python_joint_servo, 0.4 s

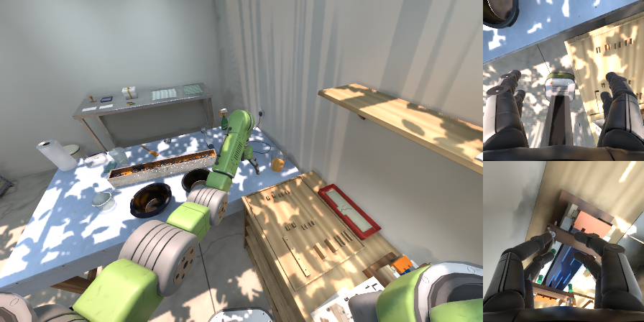R joints 93 35 35 27 139 121 -92, 50 -772 175, 0 1 -100, -73 69 0, 33, tips 19 -25 147, 18 24 146, -18 25 146, -18 -24 146. L joints -23 66 -12 63 109 160 -138, 635 -38 302, 0 0 -100, 0 -100 0, 126, tips 18 74 147, 18 -74 147, -18 -74 147, -18 74 147. Torso joints 847. Base. Camera 116 -9 850, 73 -4 -68, -6 -100 0
right.servo_j([1.629, 0.615, 0.616, 0.472, 2.421, 2.112, -1.598])
right.gripper.move(0.033)
right.move_thumb(0.019, -0.025, 0.147)
right.move_index(0.018, 0.024, 0.146)
right.move_middle(-0.018, 0.025, 0.146)
right.move_ring(-0.018, -0.024, 0.146)
left.servo_j([-0.397, 1.160, -0.209, 1.094, 1.908, 2.795, -2.407])
left.gripper.move(0.126)
left.move_thumb(0.018, 0.074, 0.147)
left.move_index(0.018, -0.074, 0.147)
left.move_middle(-0.018, -0.074, 0.147)
left.move_ring(-0.018, 0.074, 0.147)
torso.move(0.847)
base.move(0.000, 0.000, 0.000)

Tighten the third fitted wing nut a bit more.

right.servo_j([1.613, 0.760, 0.460, 0.407, 2.487, 1.988, -1.644])
right.move_middle(-0.018, 0.025, 0.147)
right.move_ring(-0.018, -0.024, 0.147)
left.servo_j([-0.396, 1.159, -0.209, 1.095, 1.905, 2.799, -2.411])
